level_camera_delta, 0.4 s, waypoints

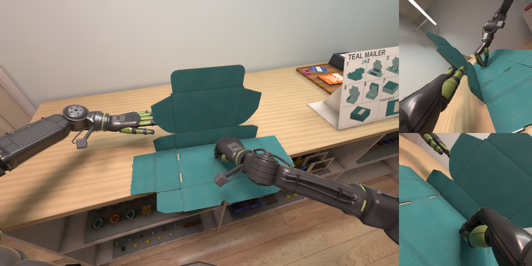R 72 515 378, -14 94 31, -39 -34 85, 0, tips 14 49 121, 22 52 126, 4 50 123, -12 51 122, -28 53 109. L -190 474 431, 47 88 10, -85 48 -20, 29, tips 55 -104 74, 27 -144 95, 5 -153 102, -18 -145 98, -40 -123 85. Base. Head 12 46. Camera 1380, 0 72 70, 100 0 0

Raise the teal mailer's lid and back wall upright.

R500505500499500500500t505523487i497482492m501494497r500500500l500501500 L486505499500500504499t500500500i500501502m500500500r500499499l500500500 B500500500 E500500
